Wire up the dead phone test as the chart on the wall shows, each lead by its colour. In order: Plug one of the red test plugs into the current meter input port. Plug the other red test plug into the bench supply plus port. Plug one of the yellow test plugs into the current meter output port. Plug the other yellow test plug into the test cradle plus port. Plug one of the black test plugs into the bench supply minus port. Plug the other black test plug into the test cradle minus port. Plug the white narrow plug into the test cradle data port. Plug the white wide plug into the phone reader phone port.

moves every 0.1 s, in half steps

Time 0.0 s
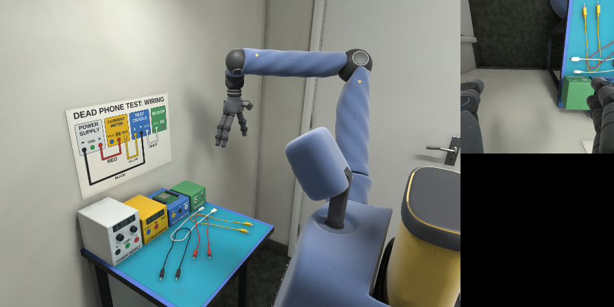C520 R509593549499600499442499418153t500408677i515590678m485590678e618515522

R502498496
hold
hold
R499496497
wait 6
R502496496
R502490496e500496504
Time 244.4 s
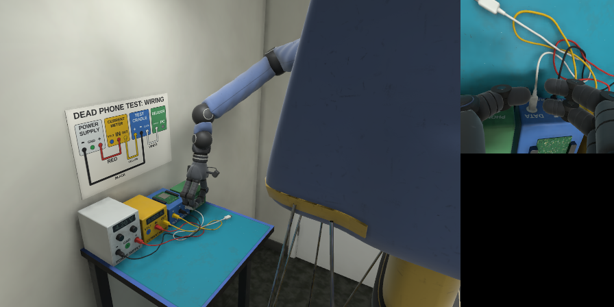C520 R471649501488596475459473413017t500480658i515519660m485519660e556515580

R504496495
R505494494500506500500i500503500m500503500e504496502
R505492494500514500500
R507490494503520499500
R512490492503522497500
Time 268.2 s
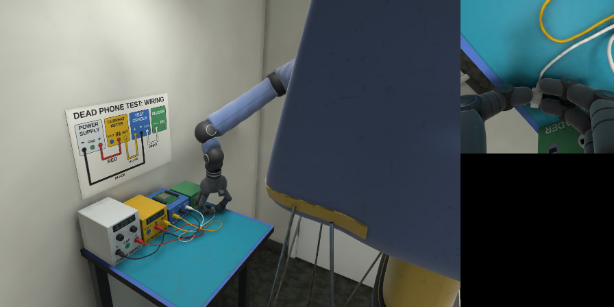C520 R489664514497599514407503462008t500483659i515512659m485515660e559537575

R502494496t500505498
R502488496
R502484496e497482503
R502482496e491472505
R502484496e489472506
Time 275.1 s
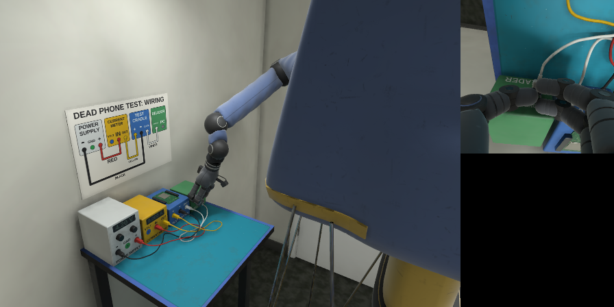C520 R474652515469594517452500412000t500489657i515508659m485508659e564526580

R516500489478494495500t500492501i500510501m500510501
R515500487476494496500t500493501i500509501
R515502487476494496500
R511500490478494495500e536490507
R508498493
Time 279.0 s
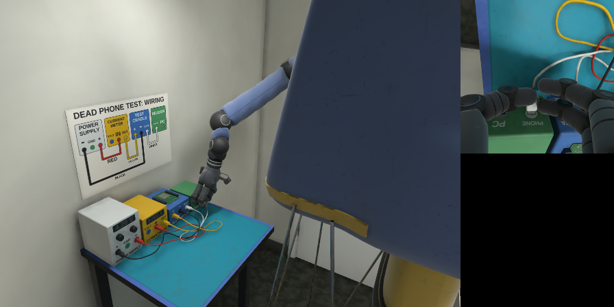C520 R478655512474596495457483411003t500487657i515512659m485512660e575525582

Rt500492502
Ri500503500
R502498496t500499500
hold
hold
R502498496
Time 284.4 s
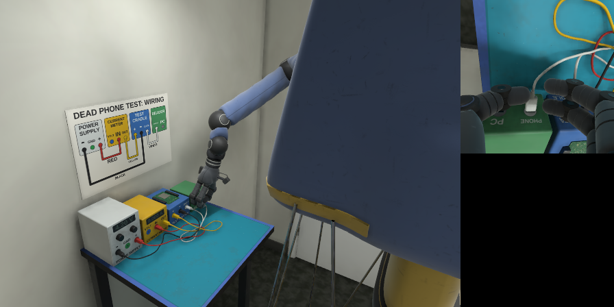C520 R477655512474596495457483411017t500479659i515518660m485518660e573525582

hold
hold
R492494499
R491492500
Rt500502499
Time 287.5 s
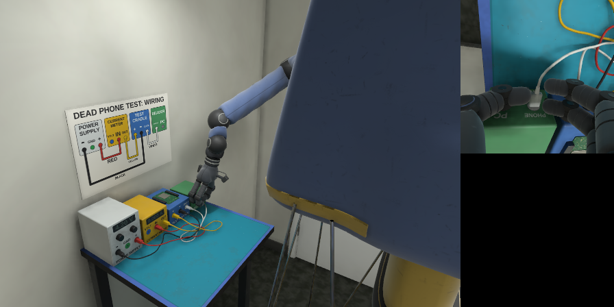C520 R475654514474596494457483411015t500481658i515518660m485518660e574525582

Rt500504500i500496500m500496500
Rt500505500i500495500m500495500
Ri500495500
Rt500499500i500495500m500499500
Ri500495500m500500499
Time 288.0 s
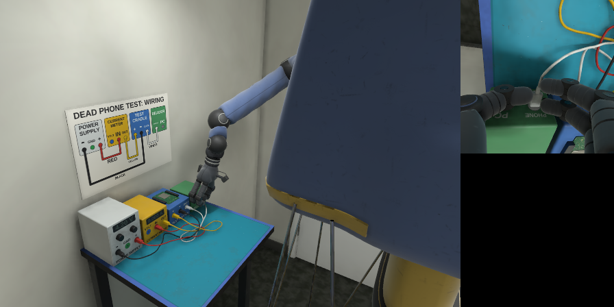C520 R475654514474596494457483411009t500483659i515513660m485515661e574525582

R502498496i500495500
R503498497i500495500
R503498497i500495500
R504498495i500494499
R506498496t500501500i500497499
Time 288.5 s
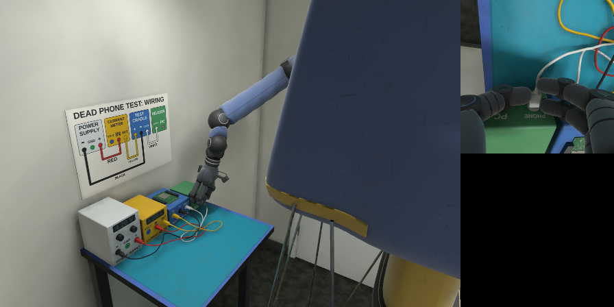C520 R476654514474596494457483411008t500481659i515508662m485515660e574525582

R506498496t500503499i500497498m500499500
R507498494t500504499m500498500
hold
hold
Rt500504498i500496497m500498499
Ri500496498
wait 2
Rt500502499i500500498m500499499
Rt500498500i500507499m500503500
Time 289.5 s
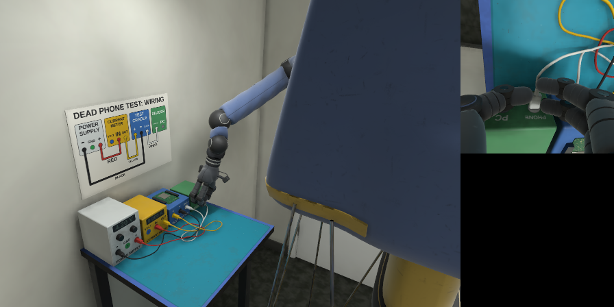C520 R476654514474596494457483411007t500483659i515508661m485515660e575525582

Rt500496500i500511499m500505500
Ri500511500
Ri500507500
hold
hold
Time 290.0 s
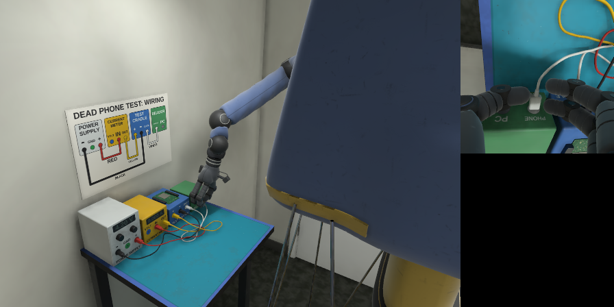C520 R477654513474596494457483411019t500479659i515520660m485520660e575525582

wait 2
R502498495
R504498491
R504498491
R502498490
R500498489
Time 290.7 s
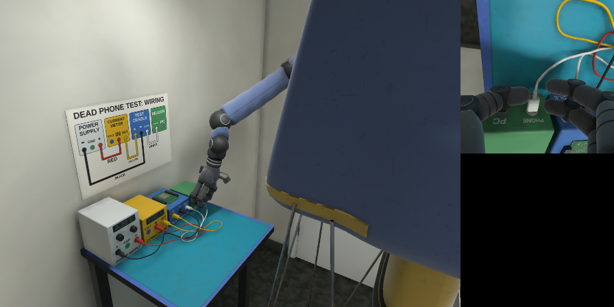C520 R477654512474596494457483411019t500479659i515520660m485520660e575525582

R498498490
R496498494
R495496496
hold
R496494498
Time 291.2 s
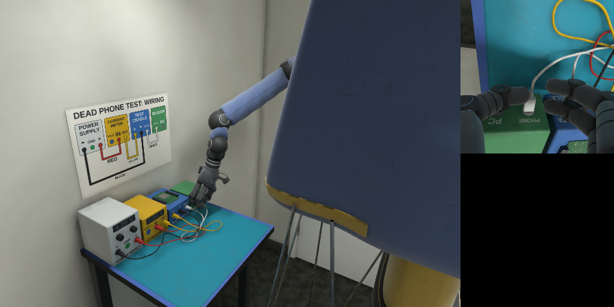C520 R476654511474596494457483411019t500479659i515520660m485520660e574526582

R495494498
R495494498
R492494499e497492503
R491494500
R491494500
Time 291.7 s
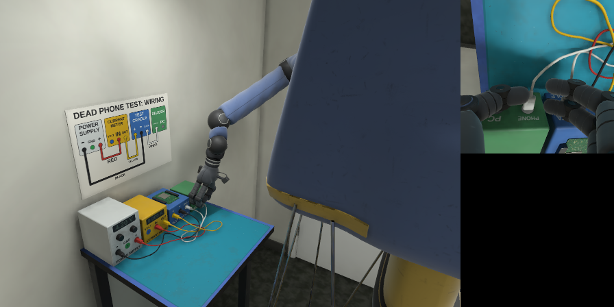C520 R476654511474596494457483411020t500478659i515520660m485520660e572525582

hold
hold
R496496500t500501499
R498496499
R501498498
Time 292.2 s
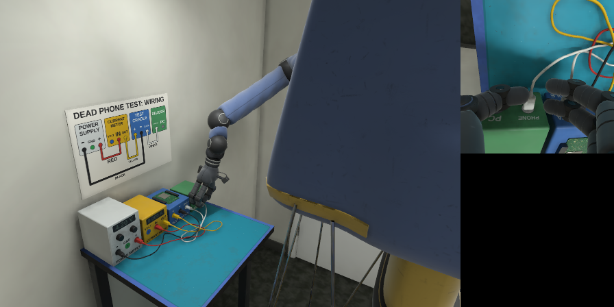C520 R476654511474596494457483411020t500478658i515520660m485520660e573525582

R505498498
R509496500
R512494499
R512490499
R509484500t500500501
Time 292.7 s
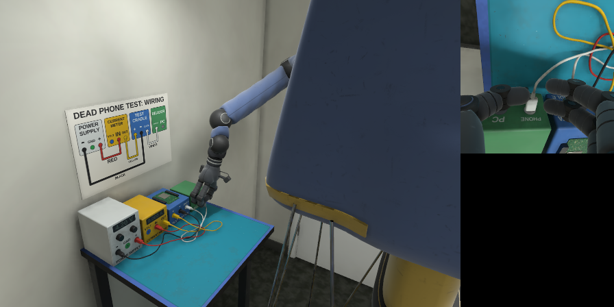C520 R478653511474596494457483411019t500479658i515520660m485520660e575524582

R508476497
R511470496
R515462491
R516454488t500496500i500504500m500504500
R519446482t500493500i500506500m500507500e514470508
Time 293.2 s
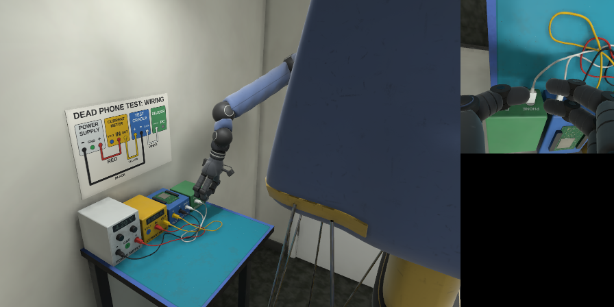C520 R481646511473596494457483411019t500479659i515520660m485520660e578520584

R523442482t500497500i500503500m500503500
R529438480t500491501i500509500m500509500
R536438479t500498500i500503500m500503500
R538436478t500491501i500510502m500510502e526464511
R541438477t500498500i500501500m500502500
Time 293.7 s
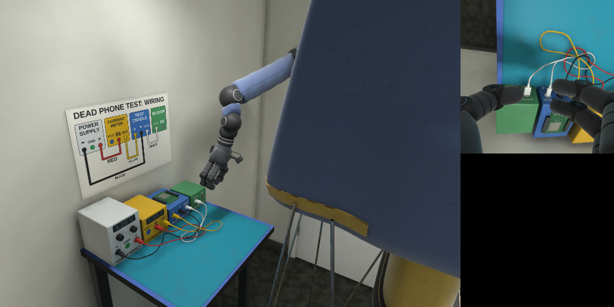C520 R490629506473596494457483411039t500469659i515530661m485530661e583512586

R542442475t500493502i500509505m500509505
R541444477i500505503m500505503
R538450478t500492509i500513514m500512514
R535458476t500493509i500504505m500504505
R528466477t500491513i500504508m500504508e514478504
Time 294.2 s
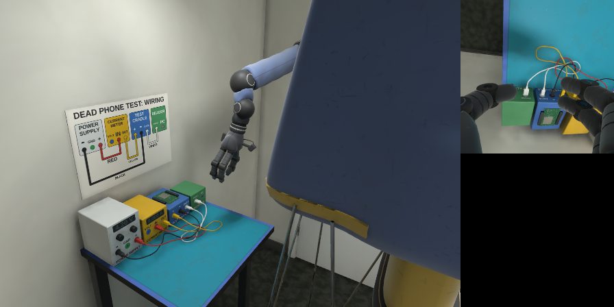C520 R500615501473596494457483411062t500458668i515543672m485543672e587505587

R522472481t500496505i500500501m500500501
R517480486t500494505i500509506m500509506
R514486489t500487502i500517504m500517504
R508490493t500477502i500522503m500522503
Rt500478501i500524501m500524501
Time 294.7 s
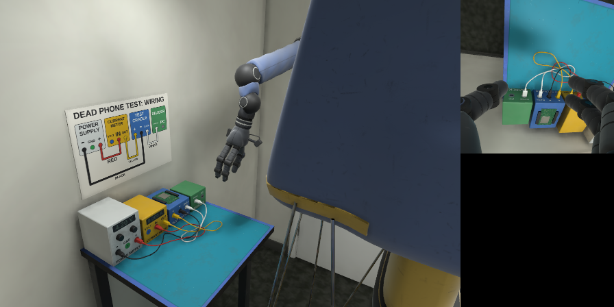C520 R505610498473596494457483411096t500440677i515559678m485559678e588502587

Rt500472500i500521501m500526500
Rt500478501i500523500m500520501
hold
Rt500494499i500509499m500508499
Rt500496498m500504499
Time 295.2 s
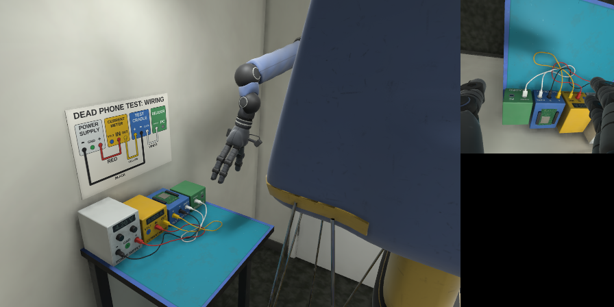C520 R505611498474596494457483411153t500410678i515590678m485588679e588502587

Rt500498499
hold
Rm500501500
hold
hold
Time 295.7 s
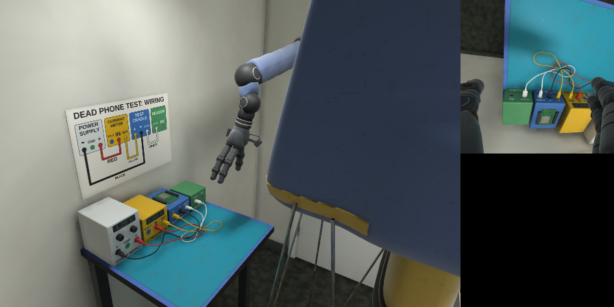C520 R505610498474596494457483411153t500408677i515590678m485591678e588502587

hold
hold
hold
hold
hold
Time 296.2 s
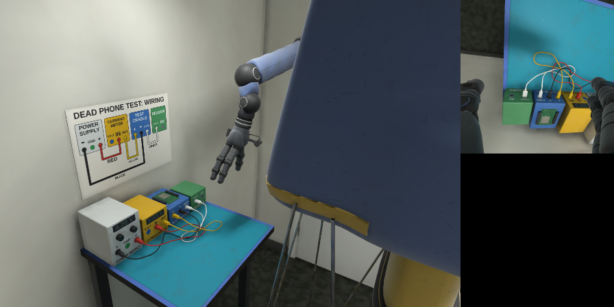C520 R505610498474596494457483411153t500408677i515590678m485591678e588502587

done
